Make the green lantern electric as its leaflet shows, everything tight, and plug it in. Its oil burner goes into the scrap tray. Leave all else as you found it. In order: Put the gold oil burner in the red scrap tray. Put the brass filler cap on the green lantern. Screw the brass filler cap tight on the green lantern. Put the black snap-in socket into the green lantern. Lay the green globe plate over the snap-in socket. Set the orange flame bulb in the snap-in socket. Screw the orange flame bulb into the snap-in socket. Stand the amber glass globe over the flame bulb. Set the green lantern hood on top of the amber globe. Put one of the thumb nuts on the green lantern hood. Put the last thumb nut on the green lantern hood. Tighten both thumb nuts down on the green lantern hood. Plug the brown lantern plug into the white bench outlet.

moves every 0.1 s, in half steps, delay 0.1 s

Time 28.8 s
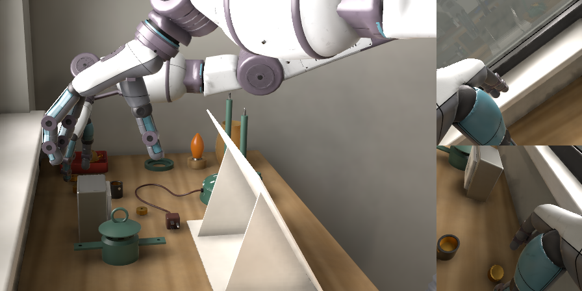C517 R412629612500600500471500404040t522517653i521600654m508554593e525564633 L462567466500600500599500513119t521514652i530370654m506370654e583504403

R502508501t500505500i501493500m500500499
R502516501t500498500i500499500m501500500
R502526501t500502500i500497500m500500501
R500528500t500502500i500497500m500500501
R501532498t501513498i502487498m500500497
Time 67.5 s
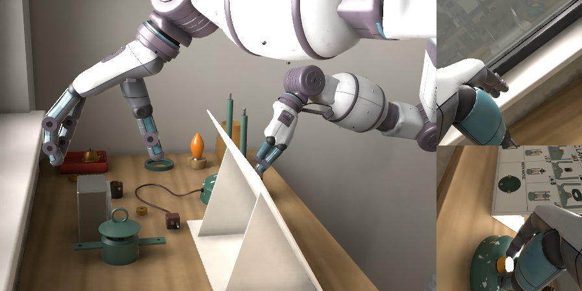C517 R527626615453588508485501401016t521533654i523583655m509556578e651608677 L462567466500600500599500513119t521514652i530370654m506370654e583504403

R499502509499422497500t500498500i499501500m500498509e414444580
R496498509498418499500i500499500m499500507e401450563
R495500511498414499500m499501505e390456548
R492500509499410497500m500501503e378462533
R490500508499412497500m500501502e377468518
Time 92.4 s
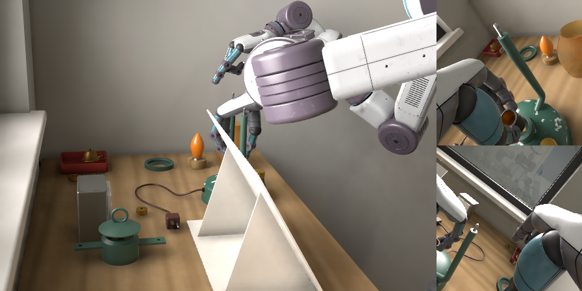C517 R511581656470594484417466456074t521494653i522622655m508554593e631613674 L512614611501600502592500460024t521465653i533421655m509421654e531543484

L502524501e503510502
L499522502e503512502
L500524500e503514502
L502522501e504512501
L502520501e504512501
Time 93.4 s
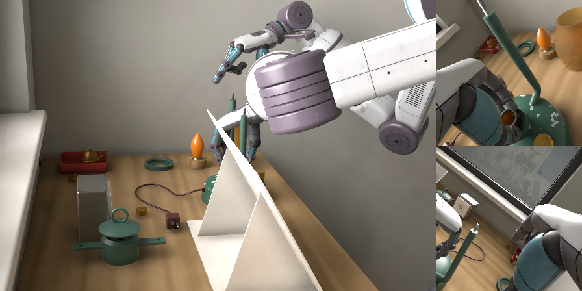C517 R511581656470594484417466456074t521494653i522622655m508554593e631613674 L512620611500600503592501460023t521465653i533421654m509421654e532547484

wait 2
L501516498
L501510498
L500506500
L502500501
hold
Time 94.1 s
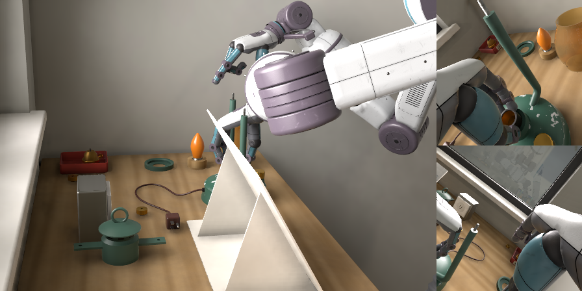C517 R511581656470594484417466456074t521494653i522622655m508554593e631613674 L512620611500600503592501460024t521465653i533421654m509421654e532547484

hold
hold
hold
Re505496506
Re521480529
Re534464552
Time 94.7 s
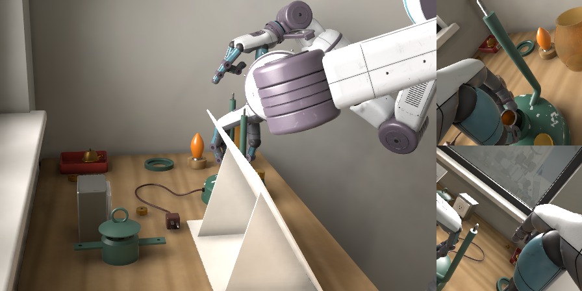C517 R511581656470594484417466456074t521494653i522622655m508554593e631612674 L512620611501600503592501460024t521465653i533421655m509421654e532547484

Re541452564
Re543448565
Re539444563
Re538442562
Re532446553
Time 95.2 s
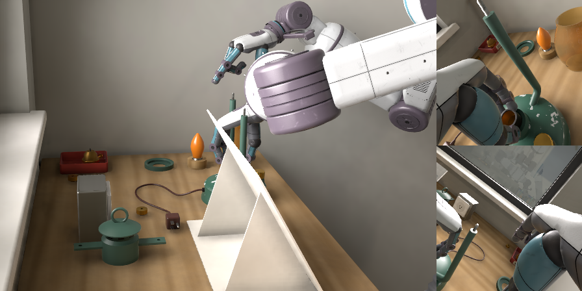C517 R511581656470594484417466456074t521494653i522622655m508554593e640600689 L512620611501600503592501460024t521465653i533421655m509421654e532547484

hold
hold
hold
hold
Rt500499500i502502500m500500508
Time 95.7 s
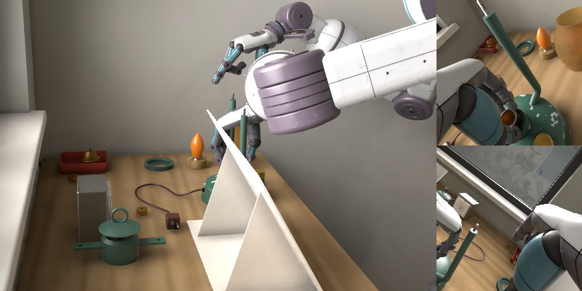C517 R511581656470594484417466456074t521494653i522622655m508554593e644594696 L512620611501600503592501460024t521465653i533421655m509421654e532547484

Rt500497500i506505500m499509532
Rt500494499i508506499m499541554
Rt500494498i508505499m501567549
Rt500496499m502559526
Ri504501500m501537505
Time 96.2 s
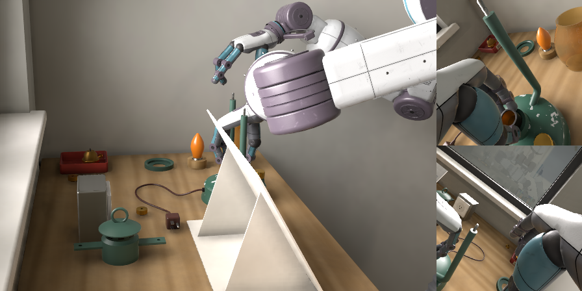C517 R511581656470594484417466456109t521487652i531629654m508606653e644594696 L512620611501600503592501460024t521465653i533421655m509421654e532547484

Rm501515500
Ri501500500
hold
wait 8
R484510499500502500500t500506502i500496501m500499500 L501500498t502479494i499511497m499510496
R465520495500506500500t500508502i500492501m500496500 Lt501492498i500504499m500504499
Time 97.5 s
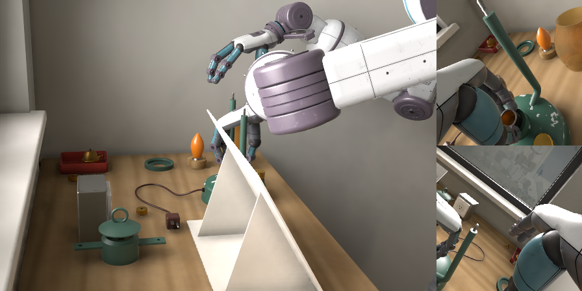C517 R511581656470594484417466456119t521486652i534630654m509630655e644594696 L512620611501600503592501460024t521465653i533421655m509421654e532547484

R442534492500510500500t500507501 Lt500501500i499500500m501500500
R428542492500512500500i500497500m500496500 L500498500i499500500m501500500
R415548490501508498500m500496500 L500482500t500501500i499500500m500499500
R407550490503504495500t500504501i500498501m500498500 L496462499i500499500e492474497
R403550490506500492500t500499500i500501500m500498500 L477442494499494497500t500502500i500498499m500498499e491460496
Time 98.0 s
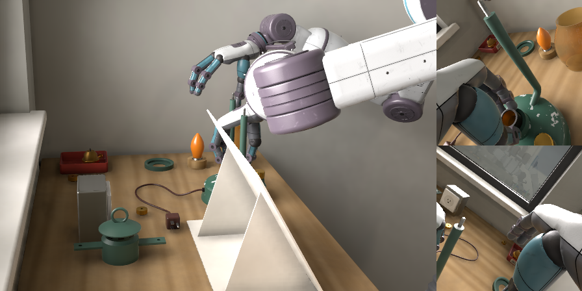C517 R496590654470594486414467462108t521494653i533622655m509624655e634595696 L512619611501600503592500460028t521467653i533419655m509418655e532547484

R402550491507498490500t500499500i500501500 L459436486499486494500t500506500i500493499m500494499e489458498
R400550495509496487500 L435438475497476493500t500509500i500490500m500491500e491460496
R400556497508496484500 L423444464497470491500t500511500i500489500m500489500e491464496
R402556506511500481500 L416448453497464491500t500511500i500489500m500489500e494466491
R412562515510504478500 L420454443497464493500t500508500i500492500m500492500e497472483
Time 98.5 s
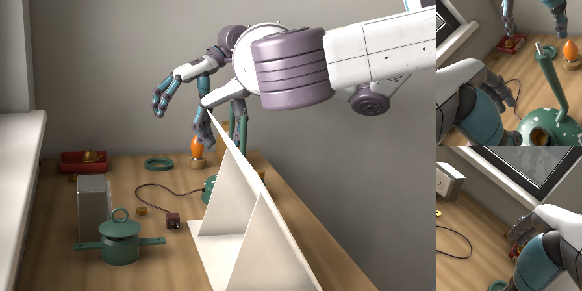C517 R472603653481598491412479458108t521494653i534622655m509622655e608591697 L501604607505600502596496474046t521475653i533409655m509409654e530537483

R431566530510510478500 L426458431498462496500e500476476
R454574543510512482500 L431462419498462496500e503478468
R477572545508510488500 L438466414498462496500e506480463
R495566540505508493500 L443468410497464498500e508480460
R502556526 L450474406498464499500e512484455
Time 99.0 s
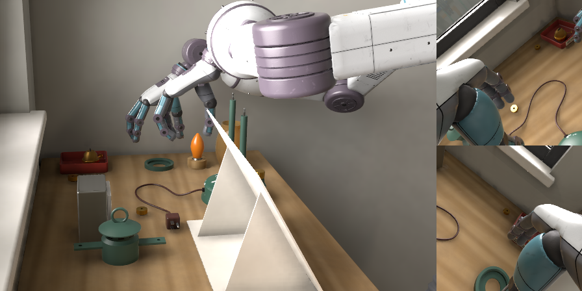C517 R457621661499600499407499463108t521494653i534622655m509622655e590589692 L482594589510599503599490507061t521483653i533401655m509401654e530531476

R504546512 L457478400498466499500e514488451
R501524503 L460478398498466499500e516486448
L466478394498468499500e517486446
L468478394497468501500e520486446
L472478392497468501500e520486446
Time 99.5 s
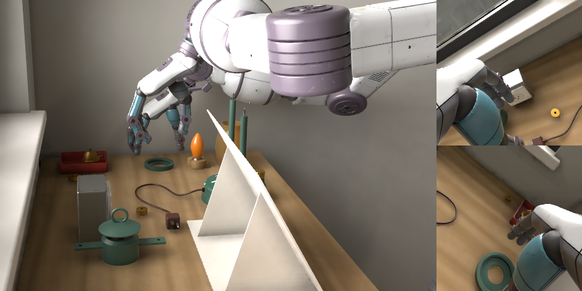C517 R457630664500600500406500465108t521494653i534622655m509622655e592591691 L471588564510599505592489536062t521483653i533401655m509401654e534527463

L474474393496468502500e522482447
L479476392495470504500e523484448
L485472393494470505500e525482449
L489474396494472505500e525484452
L493480403491474506500e522486457
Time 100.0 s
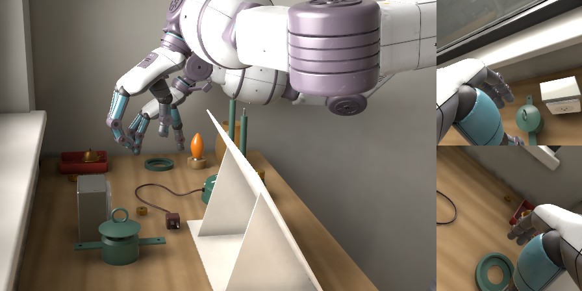C517 R457629664500600500406500465108t521494653i534622655m509622655e592591691 L465581536506600505579492561062t521483653i533401655m509401654e540523449

L494480416491478506500e520486463
L498486438492484504500e515490474
L499488456495488504500e512490482
L500496478
L501498491
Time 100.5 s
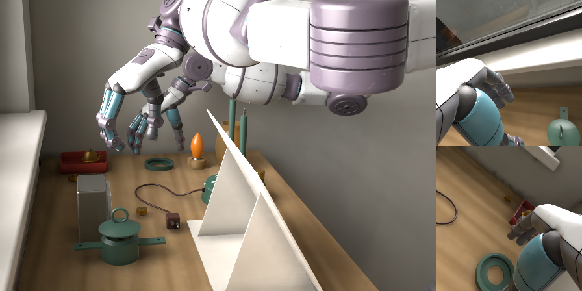C517 R457629664500600500406500465108t521494653i534622655m509622655e592591691 L464577517500600501567499574062t521483653i533401655m509401654e545521440

hold
hold
hold
R500506500
R501516498
R501526498
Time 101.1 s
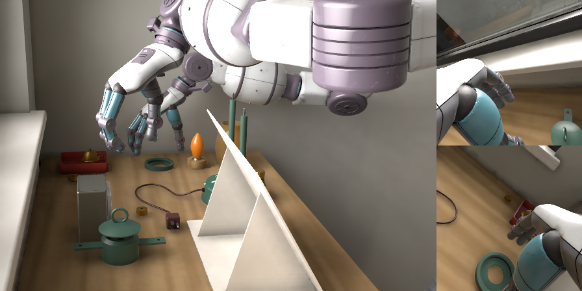C517 R457630664500600500406500465108t521494653i534622655m509622655e592591691 L464577516500600500567500574062t521483653i533401655m509401654e545520439

R501530498
R502530501
R502530501
R500524500
R501518498
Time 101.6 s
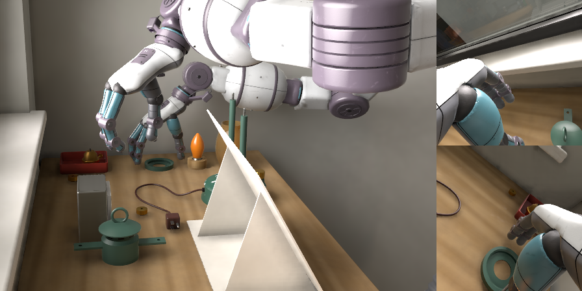C517 R458637664500600500406500465108t521494653i534622655m509622655e593593690 L464577516500600500567500574062t521483653i533401655m509401654e545520439

R500512500
R500508500
hold
hold
Rt500503500i500498500m500497500
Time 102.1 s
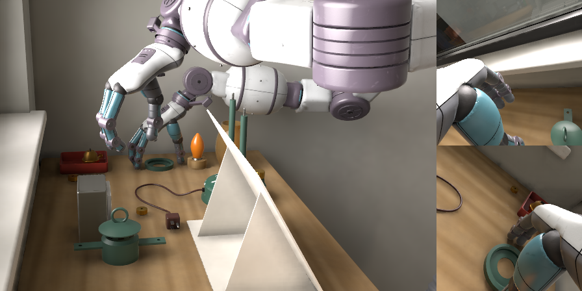C517 R458640664499600500406499465108t521494653i534622655m509622655e593594689 L464577516500600500567500574062t521483653i533401655m509401654e545520439

Rt500506500i500494500m500493500
Rt500509500i500491500m500490500
Rt500510500i500490500m500489500
Rt500510500i500490500m500488500
Rt500510500i500490500m500489500
Rt500505500i500499500m500498500
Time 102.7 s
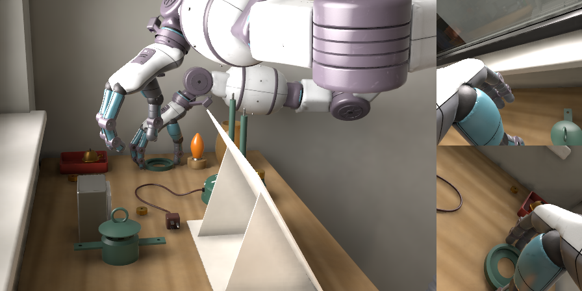C517 R458640664499600500406499465080t522507654i533608655m509608654e593594689 L464577516500600500567500574062t521483653i533401655m509401654e545520439

Rt500515500i500496500m500494499
Rt501526498i499490500m500489498
Rt501527497i499488499m499487498
Rt502528497i499486499m499484498
Rt502528497i499485499
hold
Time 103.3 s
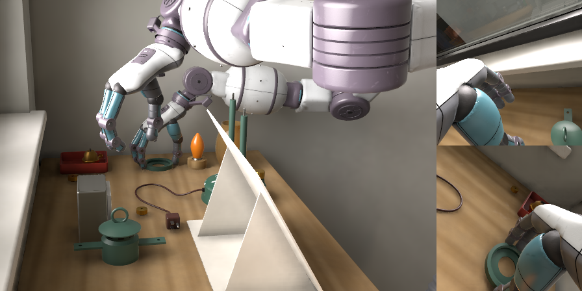C517 R458640664500600500406500465074t522511654i534605655m509606654e593594689 L464577516500600500567500574062t521483653i533401655m509401654e545520439

hold
R499496502
R500486500
R500468493
R502454482501502498500
R507446458502504494500 L500500500
R514444437504504491500
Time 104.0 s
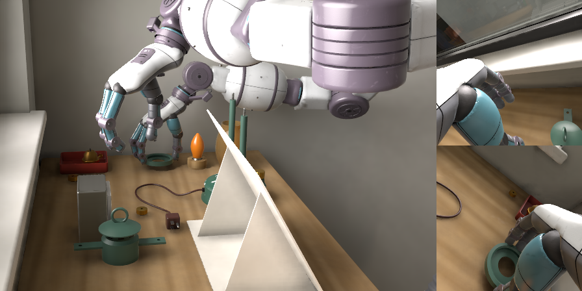C517 R458634663500600500406500466074t522511654i534605655m508606654e593592690 L464577516500600500567500574062t521483653i533401655m509401654e545520439

R524442422504502491500e481502489
R536442418503500492500
R545442417502498494500
R551442418501496496500
R558448418
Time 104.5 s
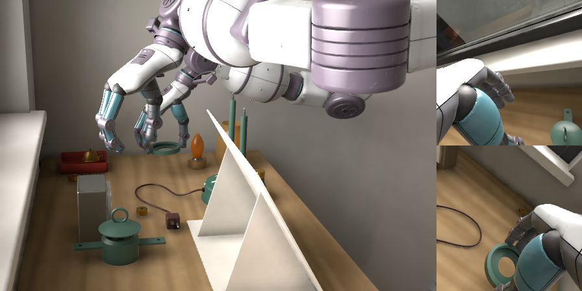C517 R465620644506600503406507467074t522511654i534605655m508606654e590592688 L464577516500600500567500574062t521483653i533401655m509401654e545520439

R564456420497498501500
R569462424496498502500
R576468428498498503500
R584476434497500505500
R592480439497500505500
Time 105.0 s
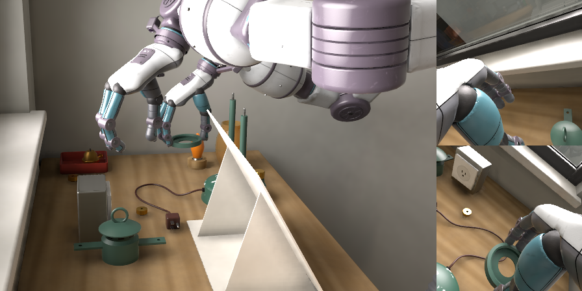C517 R481609625504600502406505465074t522511654i534605655m508606654e594595688 L464577516500600500567500574062t521483653i533401655m509401654e545520439

R597486450497500505500t501529496e558520501
R597492460498500503500e564518502
R590504471
R576510481
R548520489
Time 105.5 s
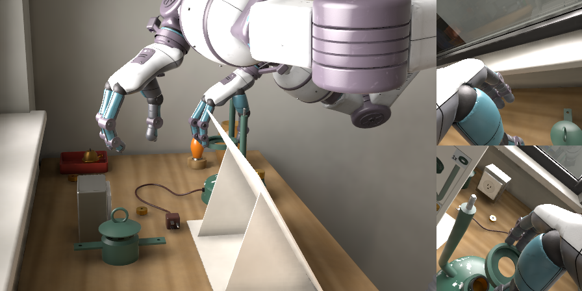C517 R505606613499600500406500466074t522511653i534605655m508606654e609599689 L464577516500600500567500574062t521483653i533401655m509401654e545520439

R524522497t501527497i499487499m501485498
R507516500
R502506501500498500500t500525497m500486498
Ri498488499m500486498
R500500500
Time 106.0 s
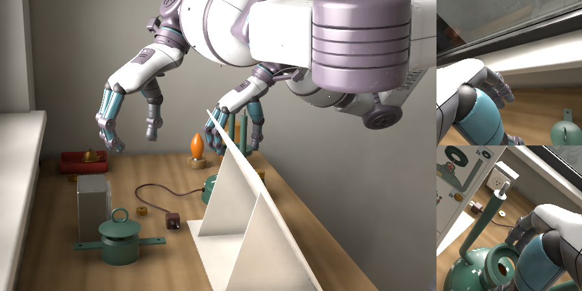C517 R512610611500600500406500465074t521511653i534605655m509606654e616600690 L464577516500600500567500574062t521483653i533401655m509401654e545520439

Rt501524498m500487498
R500504500t502524498i499489500
R501508498
R501512498
R503516499502500501500
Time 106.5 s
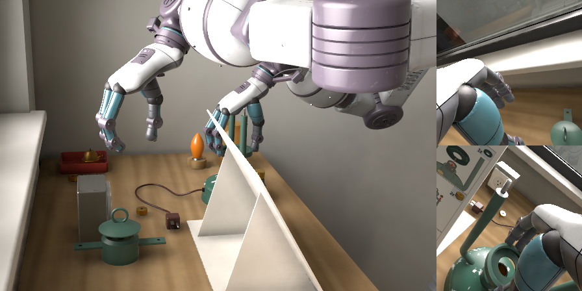C517 R512611611500600500406500465074t521511653i534605655m509606654e616600690 L464577516500600500567500574062t521483653i533401655m509401654e545520439

R503522499t502525497
R503528499501500503500
R501532498
R501532498
R500528500
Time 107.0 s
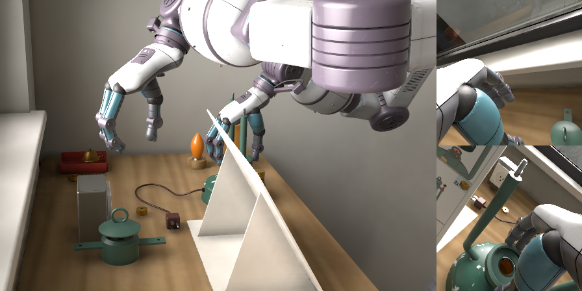C517 R512617611499600501406499465074t521511653i534605655m509606654e620601689 L464577516500600500567500574062t521483653i533401655m509401654e545520439

R500520500
R500512500
hold
hold
hold
Rt501512500i499494500m500493500
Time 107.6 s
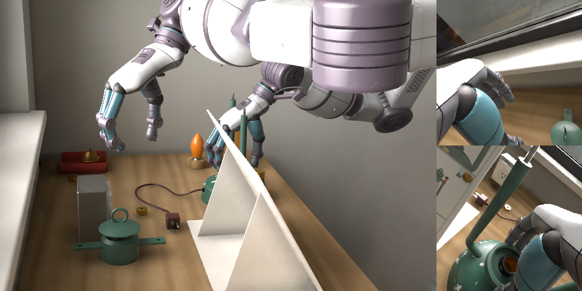C517 R512620611499600501406499465074t521511653i534605655m509606654e622602688 L464577516500600500567500574062t521483653i533401655m509401654e545520439

R500502500501502498500t500501500i500500501m500499500
Rt500499500i500501500m500501500
R500500500500500500500
R500482500t500499500i500501500m500501500
R500458500i500501500m500501500
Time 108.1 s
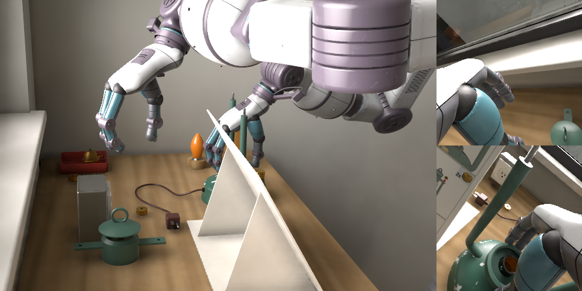C517 R512620611499600501406499465078t521509653i534607655m509608655e622602688 L464577516500600500567500574062t521483653i533401655m509401654e545520439

R493438503501504498500t500496500i500505500m500505500
R483436503502510497500t500492500i500508500m500508500
R467444506502522494500t500490500i500510500m500510500
R453456509500532493500t500493500i500506500m500505500
R445466513500538493500t500497500
